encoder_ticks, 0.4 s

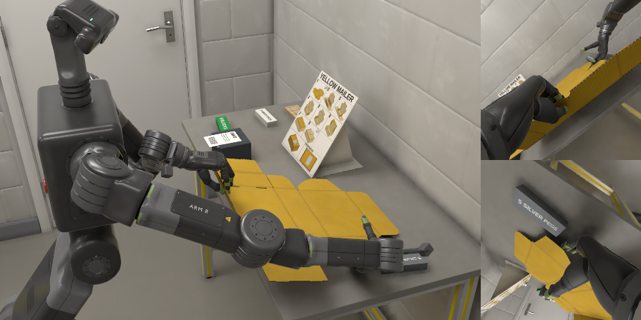R joints 65 24 -62 22 118 -75 81, 634 -194 879, 19 98 -4, 0 -4 -100, 96, tips 15 -12 123, 21 105 125, 4 106 125, -13 107 121, -28 104 102. L joints 28 18 -66 143 -20 -104 52, 329 18 971, 38 -7 -92, -91 17 -39, 0, tips 14 -38 124, 21 -51 126, 3 -49 125, -12 -47 121, -28 -49 109. Torso joints 327. Base. Camera 20 -1186 1802, 24 82 -51, 95 -30 -3
2789,2316,1346,2295,3394,1193,2972,96,15,-12,123,21,105,125,4,106,125,-13,107,121,-28,104,102,2363,2253,1293,3680,1822,864,2640,0,14,-38,124,21,-51,126,3,-49,125,-12,-47,121,-28,-49,109,327,0,0,2048

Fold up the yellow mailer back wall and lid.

2787,2294,1347,2307,3383,1212,2991,96,15,-12,123,21,106,124,4,106,125,-13,107,122,-28,105,103,2363,2254,1293,3680,1822,866,2640,0,13,-67,110,18,-28,114,4,-46,123,-12,-42,119,-28,-49,109,327,0,0,2048
